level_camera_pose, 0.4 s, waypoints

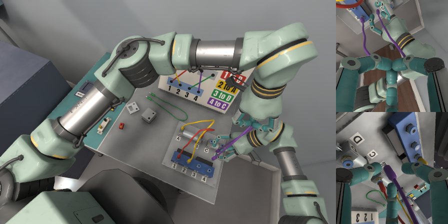R 281 647 164, -52 85 -6, -85 -52 -11, 37, tips 0 -27 146, 23 13 146, -22 13 146. L 281 387 177, 32 94 -13, 38 0 92, 2, tips 0 8 134, 8 -3 134, -8 -5 134. Base. Camera 765, 8 88 47, 100 -9 0
R570662291448585494415448489037t500500500i500500500m500500500 L570597294532594487538500592002t500500500i500500500m500500500 B500500500

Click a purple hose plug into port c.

R570662291448585494415448489027t500506499i493496499m507496499 L570597294532594487538500592000t500493495i491504493m511507492
